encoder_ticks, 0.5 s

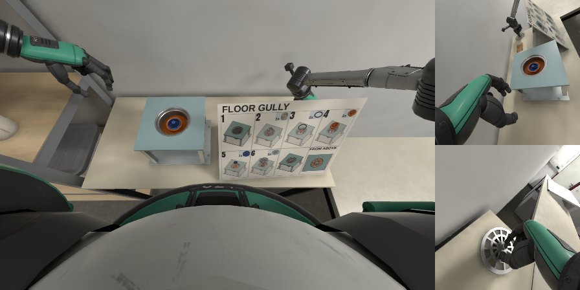R joints 85 39 -123 70 -118 72 -52, 536 -380 22, 0 0 -100, 17 -99 0, 10, tips 15 29 124, 15 64 125, 6 43 74, -10 40 66, -21 39 59. L joints 12 53 15 111 88 -97 -40, 401 341 274, 0 0 -100, -50 87 0, 47, tips 15 -16 125, 24 -78 125, 6 -78 125, -10 -40 66, -21 -39 60. Torso joints 337. Base. Head 0 62. Camera 82 0 572, 43 0 -90, 0 -100 0
3015,2491,649,2841,705,2862,1454,10,15,29,124,15,64,125,6,43,74,-10,40,66,-21,39,59,2189,2656,2219,3306,3045,944,1588,47,15,-16,125,24,-78,125,6,-78,125,-10,-40,66,-21,-39,60,337,0,0,2048,2048,2752

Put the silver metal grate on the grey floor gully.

3013,2487,650,2832,708,2860,1450,3,15,34,124,15,59,125,6,43,74,-10,40,66,-21,39,60,2189,2656,2219,3306,3045,944,1588,47,15,-15,125,24,-78,125,6,-78,125,-10,-40,66,-22,-39,59,337,0,0,2048,2048,2751
